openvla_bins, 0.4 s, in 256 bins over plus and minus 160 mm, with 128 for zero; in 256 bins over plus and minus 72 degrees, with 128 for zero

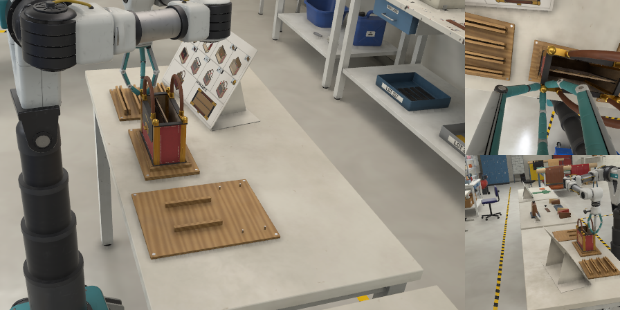R -274 -193 1700, -3 88 48, 0 48 -88, 12, tips 0 -11 198, 14 5 199, -10 6 198. Base. Camera 909, 8 -85 -53

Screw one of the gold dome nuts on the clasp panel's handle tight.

128 129 128 128 129 128 1 126 120 130 147 132 135 118 136 133 128 128 128
